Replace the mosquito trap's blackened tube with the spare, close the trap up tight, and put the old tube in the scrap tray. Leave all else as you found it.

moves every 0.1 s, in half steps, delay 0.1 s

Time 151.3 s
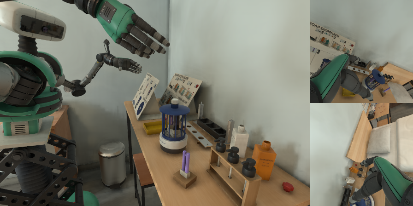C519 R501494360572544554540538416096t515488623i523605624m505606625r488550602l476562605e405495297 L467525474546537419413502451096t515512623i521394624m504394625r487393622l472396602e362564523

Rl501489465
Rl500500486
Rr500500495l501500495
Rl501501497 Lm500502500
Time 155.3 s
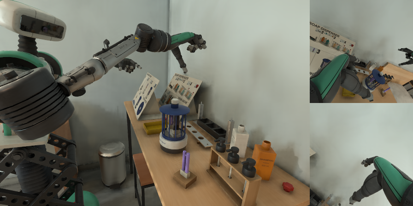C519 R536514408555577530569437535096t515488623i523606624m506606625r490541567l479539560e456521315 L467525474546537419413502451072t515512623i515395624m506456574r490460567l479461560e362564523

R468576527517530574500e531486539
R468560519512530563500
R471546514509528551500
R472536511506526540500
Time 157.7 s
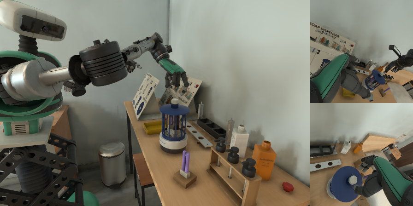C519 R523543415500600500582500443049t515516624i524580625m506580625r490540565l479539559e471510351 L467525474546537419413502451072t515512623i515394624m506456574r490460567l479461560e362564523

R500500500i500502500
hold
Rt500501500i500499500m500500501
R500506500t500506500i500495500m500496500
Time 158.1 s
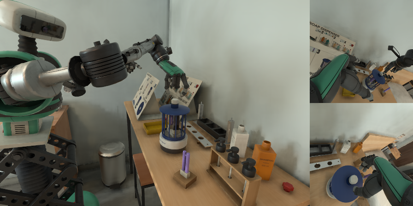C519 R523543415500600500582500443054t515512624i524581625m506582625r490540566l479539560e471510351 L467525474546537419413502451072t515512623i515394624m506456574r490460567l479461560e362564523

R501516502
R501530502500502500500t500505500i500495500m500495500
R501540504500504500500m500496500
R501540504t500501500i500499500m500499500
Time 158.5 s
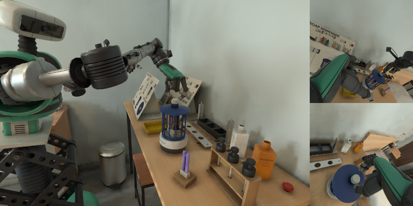C519 R523548416500600500582500443043t515518624i523576625m506577625r490540566l479539560e472511351 L467525474546537419413502451072t515512623i515394624m506456574r490460567l479461560e362564523

R501532502t500506500i500497500m500498500r500500498l500500499
R499518498t500501500i500499500m500499500r499500500l501500500
R499508498t500506499i500497499m500496499r500500499l500500499
Rt500498500i500501500m501499500r500500501l500500501
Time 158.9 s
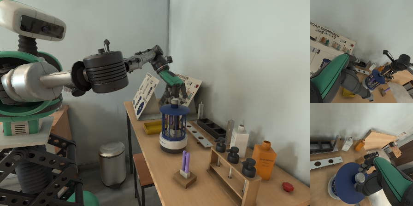C519 R523554416500600500581500442037t515522624i523573625m506575625r490540565l479539559e472514351 L467525474546537419413502451072t515512623i515394624m506456574r490460567l479461560e362564523

hold
Rt500498501m500501501
R498496501t500503500i500495500m500496500
R498494501t500504500i500490500m500495500
Rt500505500i500496500m500495500
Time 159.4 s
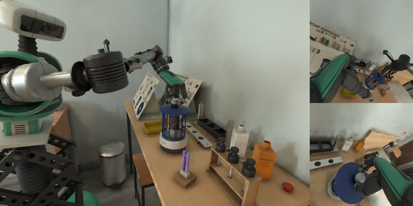C519 R523553416500600500581500442032t515523624i524569625m506570625r490540566l478539560e472514351 L467525474546537419413502451072t515512623i515394624m506456574r490460567l479461560e362564523

Rt500504500i500496500m500495500
R500498500500468500500t500504500i500501500m500495500
R502500499500422500500t499500500m500499500e484502430
R501500498502388499500t500505499i500498499m500499499r500500499l500500499
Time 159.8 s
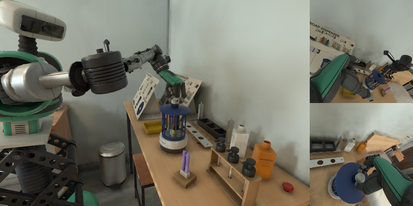C519 R523553416500600500589500455026t515526624i524567625m506566625r490540566l478539560e472514350 L467525474546537419413501451072t515512623i515394624m506456574r490460567l479461560e362564523

R499500496502376499500t500511497i499495499m500496498r500500497l501500497
R499502496502378499500t501514497i499494499m500495498
R501500498502382499500t500512497i499494499r500500497l501501497e474518441
R502500499502386501500t499512497i499492498m500494498r500500497l501500497
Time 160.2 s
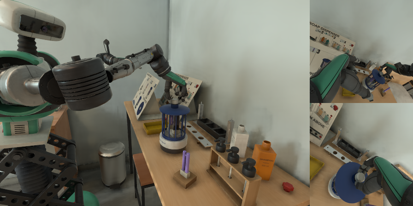C519 R523553416500600499593501537023t517528624i523566625m506566625r490540563l479539557e466518332 L466525473546537419413502451072t515512623i515394624m506456574r490460567l479461560e362564523

R502500499502388501500r500500497
R501500498504388501500r500500497l500500498
R499500498504388501500r500500497l500500498
R500502500502386501500e527508557
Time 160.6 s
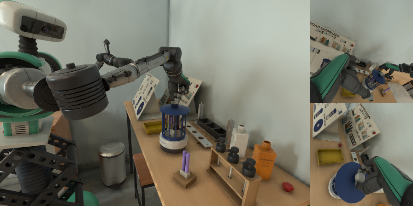C519 R523553416500600499530501595022t516528624i523566625m506565624r490540559l479540554e466522330 L467525474546537419413502451072t515512623i515394624m506456574r490460567l479461560e363565523

R500502500502382501500r500501498l500501498
R500502500502382501500t499510498i500494499m500495499l500500499
R498502501502418501500t500504499i500498499m500498499r499500500
R498502501501468502500t500499500i500501500m500501500r500499501l500499501
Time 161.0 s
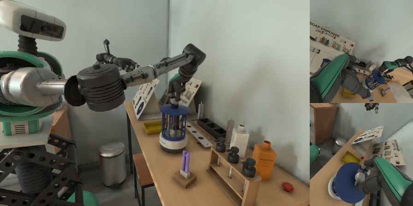C519 R524553416500600500458500591023t516528624i524566625m507565625r490541558l479540552e472522347 L467525474546537419413502451072t515512623i515394624m506456574r490460567l479461560e362564523

R499502498498536501500t500499500e490498461
R499500498498590501500t500499500i500502500m500502500
R499498496500616500500t500498500i500502500m500503500
R498496499500618500500t500496500i499504500m500505500r500500501l501500501
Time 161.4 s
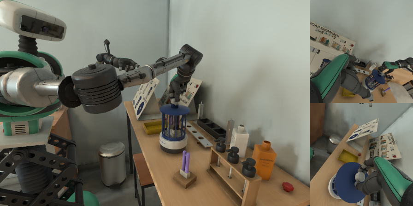C519 R524554416500600499504501600028t516526624i524569625m507568625r491540559l478539553e468522335 L467525473546537419413502451072t515512623i515394624m506456574r490460567l479461560e362564523

R498496501500614500500t499496500i500505500m500505500r500500502l500500503e471480444
R501496502499612498500t499497500i500504500m500503500l500500503
R501498502499610498500t499498500i500501500r500501504l500500503
R499498502499612498500l500500503
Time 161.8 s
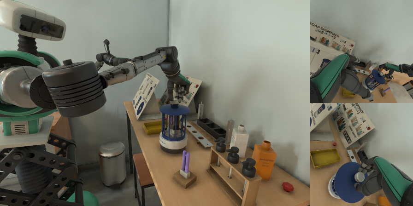C519 R523553416499600499574501567036t515522624i524573625m507573625r491540561l478539556e464519327 L467525474546537419413502451072t515512623i515394624m506456574r490460567l479461560e362564523

R499498502499614498500r499501503
R501498502499620498500r499500502e527474563
R501498502498624501500t500504500i500497500m500497500r500500502l501500501
R500496500498626501500t500505500i500496500m500496500
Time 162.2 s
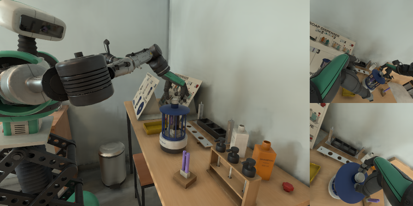C519 R523553416500600501600500501036t515521624i523573625m507573625r490541565l478539559e467516334 L467525473546537419413502451072t515512623i515394624m506456574r490460567l479461560e362564523

R498500501496612501500i500496500m500496500r500500501e526486601
R498500501496568499500t500499500i500496500m500496500
R498500501496510501500i500496500m500496500
R499496498498444501500t500501500i500501500m500501500
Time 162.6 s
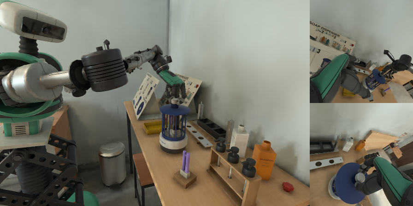C519 R524553416500600500583500445028t515524624i523567625m506567625r490540566l479539559e472513350 L467525474546537419413501451072t515512623i515394624m506456574r490460567l479461560e363565524

R499500496500400500500t501507499i500499500m500499500r500500499e477508413
R499500496500378500500t501512498i500497499m500497499r500500497l500500498
R499502498501376502500t501516496i500494498m500494498
R501504498500380500500r500500497l501500497
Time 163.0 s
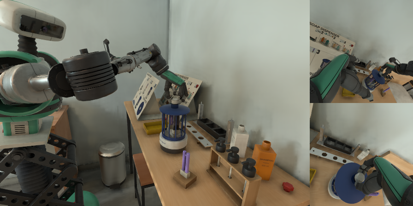C519 R523553416500600500600500508024t516528624i524566625m506566625r490540564l479539558e468514337 L466524473546537419413502451072t515512623i515394624m506456574r490460567l479461560e363564523

R502502499502382499500i499494499m499494499r500500497
R502502499502386501500t499512497l501501498e487516472
R501502498502388501500m500494498r500500497l500500498
R501502498502388501500l500500498
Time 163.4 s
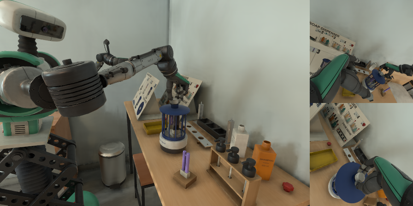C519 R523553416500600499555501584022t517529624i523566625m506565625r490540560l479540555e464520328 L467525473546537419413502451072t515512623i515394624m506456574r490460567l479461560e363565523

R502504499502386501500
R500504500502384501500i499493498r500501497l500501498
R500504500502378501500e536502600
R498504501502400501500t499506498i500497499m500497499r500500499l500500499
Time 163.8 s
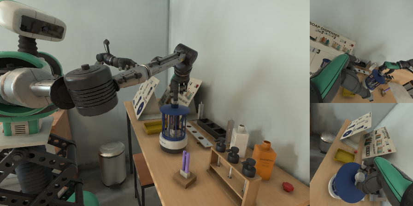C519 R523553416501600500477501597022t516529624i524566625m506566625r490541557l479540553e470522341 L467525473546537420413502451072t515512623i515394624m506456574r490460567l479461560e363564523

R498504501501446502500t501500500i500500501m500499500r500499502l500499501
R498504501501510502500t500499500i500501500m500501500
R499502498499570502500t500499500i500502500m500502500
R499500496498608501500t500499500i500503500m500503500e465494399
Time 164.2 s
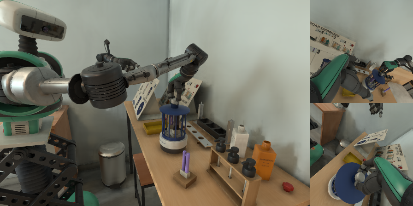C519 R524553416500600499476501597026t516526624i524568625m506567625r490540559l478539553e471522342 L467525474546537419413501451072t515512623i515394624m506456574r490460567l479461560e362564523

R499498498500618500500t500498500i500503500m500503500
R498498501502616499500t500495500i500505500m500505500r500500502l501500502 L498498501
R499498502500612500500t499496500m500504500l501500504
R501496502499610498500t499497500i500502500
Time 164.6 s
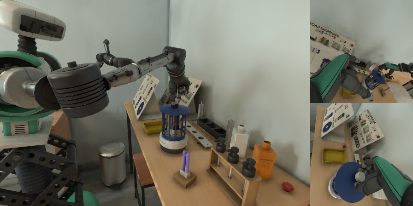C519 R523553416499600499554501584035t516523624i524573625m506572625r490540561l479539555e464520328 L466525473546537419413502451072t515512623i515394624m506456574r490460567l479461560e362564523

R501498502499610498500r500500502l500500503
R500498500499612498500r500500502e511474526
R501498502498618501500r500500502l500500502
R501496502498624501500r500500502
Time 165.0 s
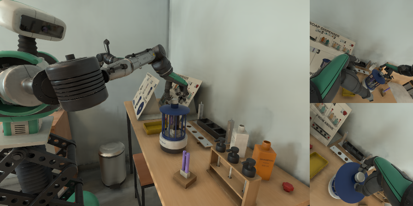C519 R523553416499600501595500531037t515521624i524573625m506573625r490540563l479539558e465517329 L467525473546537419413502451072t515512623i515394624m506456574r490460567l479461560e362564523

R499500502498626501500r500500502
R499500502496622499500r500500502e527478604
R498498501496586499500
R498496501496540499500
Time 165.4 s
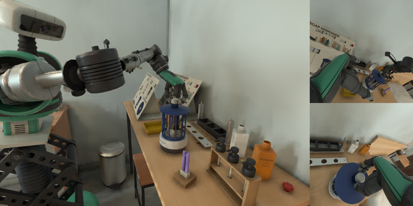C519 R524553416500600501586501449037t515521624i524573625m506573625r490540565l479539559e471513346 L467525474546537419413501451072t515512623i515394624m506456574r490460567l479461560e362564523

hold
hold
hold
hold
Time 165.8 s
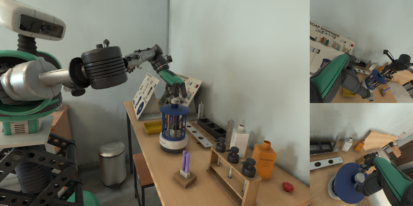C519 R523553416500600500581500442037t515521624i524573625m506573625r490540566l479539559e472512351 L467525473546537419413502451072t515512623i515394624m506456574r490460567l479461560e362564523

Rt500504500i500495500m500496500
hold
Rt500504500i500495500m500496500
R500498500501492502500t499503500i500495500m500496500
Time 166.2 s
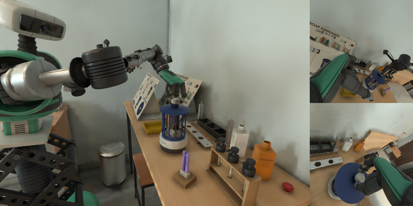C519 R523553416500600500581500442029t516525624i524569625m506570625r490540566l479539559e472512351 L467525474546537419413502451072t515512623i515394624m506456574r490460567l479461560e362564523

R500498500501450502500t499503500m500496500
R500500500500406500500t500503500m500496500
R499500496502380499500t500503499m500499499
R499502496502376499500t500509498i499496499m500498499r500501498l500500498e466520403
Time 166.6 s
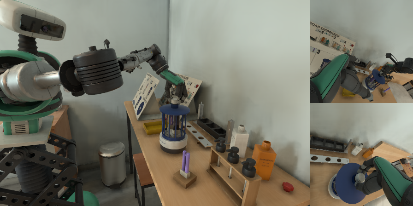C519 R523553417499600499598500482025t516526624i524565626m506566625r490540566l479539559e470513344 L467525474546537419413501451072t515512623i515394624m506456574r490460567l479461560e362564523

R499502498502378499500t499514496i499493498m500496498r500500497
R500500500502382499500t499513497l501500497
R502500499502386501500t499513497i499491498m500494499r500500497
R501500498504390501500r500500497l501501498
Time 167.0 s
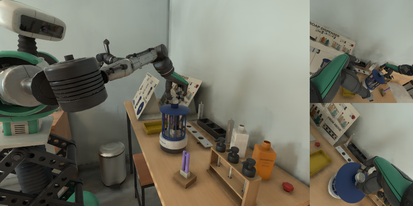C519 R523553416499600498573502569022t516528624i524565625m506566624r491540562l479539556e464518328 L467525474546537419413502451072t515512623i515394624m506456574r490460567l479461560e362564523

R501500498504390501500l500500498
R502502499504386499500r500500497l500500498e520510538
R500502500502384499500
R500502500502380501500r499501497l500501498
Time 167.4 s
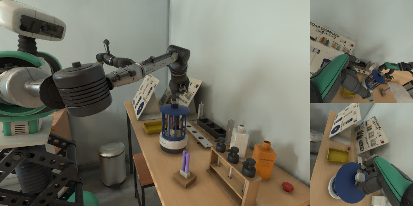C519 R523553416500600500512500599022t516528624i524565626m506565625r491540559l479539554e466521331 L466525474546537419413502451072t515512623i515394624m506456574r490460567l479461560e362564523

R498502501502392501500t500507498i499495498m500497498r500500499l500500499
R498502501502436501500t500501500i500499500m500499500r500500501l500500501
R498502501500496500500t500499500i500501500m500501500
R499500498498560501500t500499500i500502500m500502500e484496440
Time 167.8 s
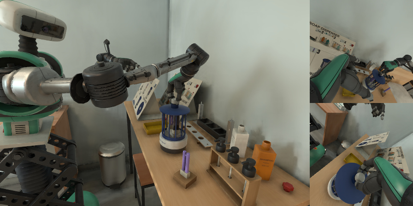C519 R523553416500600501456499590024t516527624i524565626m506566625r491540559l479540554e472521347 L467525474546537419413501451072t515512623i515394624m506456574r490460567l479461560e362564523

R499500498498602501500t500499500i500503500m500503500
R499498498500618500500t500498500i500503500m500503500
R500498500500618500500t500495500i500507500m500506500r500500502l500500501
R501498502500614500500i499505500m500504500l500500502e473478453
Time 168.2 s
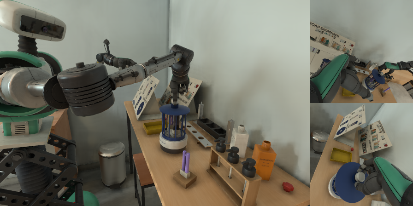C519 R523553416500600499523501597029t515525624i524569626m506569625r491540560l479540554e467521333 L467525473546537419413502451072t515512623i515394624m506456574r490460567l479461560e362564523

R499496502501610498500
R499496502499610498500r500500502l500500502
R501498502499612498500
R501496502499618498500r500500502l500500502
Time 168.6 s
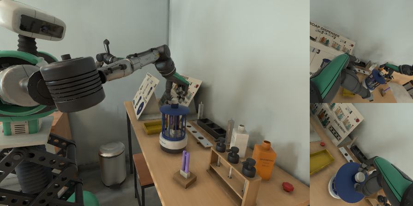C519 R523553416499600500590501544037t515521624i523573626m506573625r491540563l478540557e465516329 L466525473546537419413502451072t515512623i515394624m506456574r490460567l479461560e362564523

R501498502498622499500t500501500i500498499r499500504l501499503e529474573
R499498502498624501500t500505500i500493499m500495500
R499498502498626499500i500494500r500500502e531478610
R498498501496596499500t500504500
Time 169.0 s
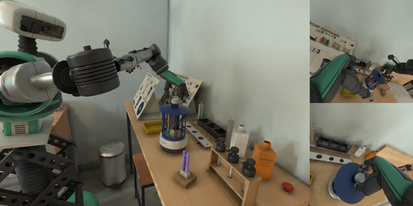C519 R523553416500600502592501460029t515524624i523568625m506569625r490540566l479539560e470512345 L467525474546537419413502451072t515512623i515394624m506456574r490460567l479461560e363564523

R498498501496546499500t500504500i500496500m500495500
R499498498498482501500t500504500
R499500498500424500500t500504499m500499499r500500499l500500499e485504436
R499502498501388502500t500509497i499496498m500497498r500500497l500500498
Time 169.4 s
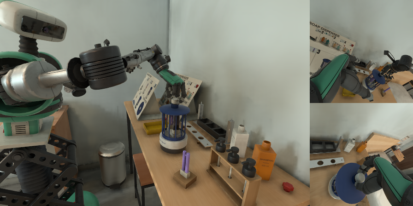C519 R523553416500600500593500463024t516526625i524565625m506566625r490540566l479539560e470512345 L467525474546537419413501451072t515512623i515394624m506456574r490460567l479461560e363564523

R499502498500376500500t500514496i499494498m500496498l501500497
R501502498502376499500t500512496r500500497
R501500498502380499500t500512497i499493499m500494499r500500497l501501497e474518439
R501500498502386499500r500500497
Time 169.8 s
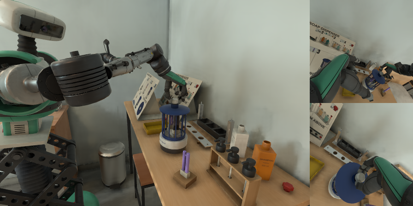C519 R523553416499600500593501537023t516528624i523565625m506566624r490540563l479539557e466516332 L466525474546537419413502451072t515512623i515394624m506456574r490460567l479461560e362564523

R501500498502388499500r500500497l500500498
R501502498502390501500t499512497m500495498r500500497l500500498
R502502499502388501500
R500502500502386501500r500501498l500501498
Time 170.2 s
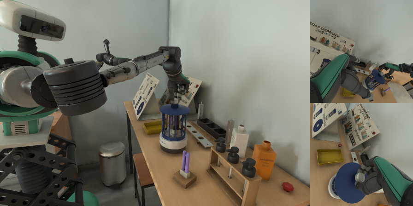C519 R523553416500600499540501592022t516528624i523565625m506566625r491540559l479539554e464519328 L466525474546537419413502451072t515512623i515394624m506456574r490460567l479461560e362564523

R500502500502380501500e536506584
R500502500502382501500t499510498i500495499m500496499
R498502501502418501500t500504499i500498499m500498499
R498502501501468502500t500499500i500501500m500501500r500499501l500499501
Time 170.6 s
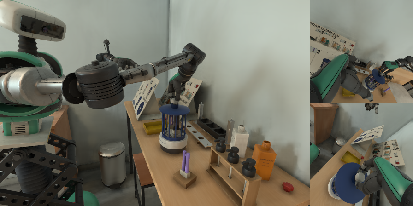C519 R523553416500600501458500591023t516527624i524565625m506566625r491541558l479540552e472521346 L467525474546537419413501451072t515512623i515394624m506456574r490460567l479461560e363564523

R500502500498536501500t500499500
R502502499498590501500t500499500i500502500m500502500e473498414
R499500498500614500500t500498500i500503500m500503500
R498496499500616500500t500495500i499506500m500505500r500500501l500500501
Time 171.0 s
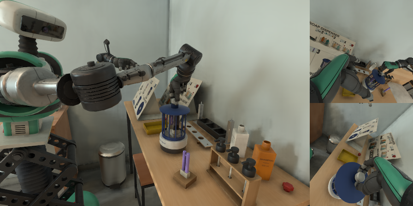C519 R524553416500600499494501600027t516526624i524568626m506568625r491540559l479539553e470521339 L467525474546537419413501451072t515512623i515394624m506456574r490460567l479461560e363564523

R498496501500614500500t500496500i499506500r500500503l500500502
R499496502502612499500t499497500i500503500
R499498502501610498500l500500502e491474490
R501498502499612498500r499500502
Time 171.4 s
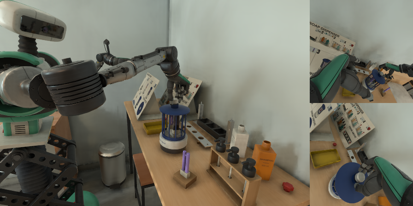C519 R523553416499600500574500567036t515521624i524573626m506572625r491540561l478539555e464517327 L467525474546537419413501451072t515512623i515394624m506456574r490460567l479461560e362564523

R501496502498614499500l500500502
R501500502498620501500m500501501r500500502
R501498502498624501500r500500502l500500502e533474588
R501498502498626499500r500500502
